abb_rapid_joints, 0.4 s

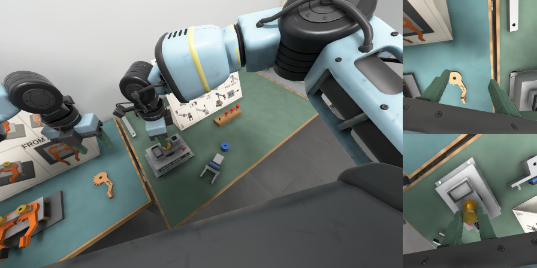R joints 137 2 -113 86 -68 71 164, 483 42 114, 0 -1 -100, 100 4 0, 25. L joints 130 49 -106 104 96 -82 54, 507 258 110, -1 0 -100, 2 -100 0, 70. Torso joints 390. Base. Head -14 52. Camera 194 -18 484, 60 -15 -79, -24 -97 0
T_ROB_R: MoveAbsJ [137.1,1.8,-113.1,85.7,-68.1,70.8,163.7], vmax, fine, tool0;
T_ROB_R: g_MoveTo 24.9;
T_ROB_L: MoveAbsJ [130.2,49.1,-105.9,104.1,96.3,-81.8,54.4], vmax, fine, tool0;
T_ROB_L: g_MoveTo 69.7;
Set_torso [389.8];
Set_base [0.0,0.0,0.0];
Set_head [-14.0,51.8];

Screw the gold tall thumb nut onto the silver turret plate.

T_ROB_R: MoveAbsJ [135.5,2.4,-111.0,86.0,-70.4,72.4,145.3], vmax, fine, tool0;
T_ROB_R: g_MoveTo 38.9;
T_ROB_L: MoveAbsJ [130.1,49.0,-105.9,104.0,96.3,-81.8,54.4], vmax, fine, tool0;
Set_base [0.2,0.0,0.0];
